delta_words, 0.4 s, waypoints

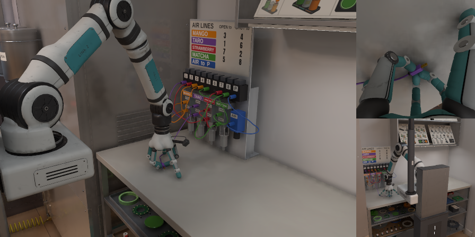R -64 593 1155, 0 100 0, -96 0 -29, 12, tips 0 -13 132, 109 -35 132, 7 12 132, -7 12 132, -110 -36 132. Base. Camera 594, 0 32 95, 100 0 0

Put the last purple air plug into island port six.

R up 12 near 2 cw 3 close 12t500512490i491503507m493489491r506489491l508503507 B500500500
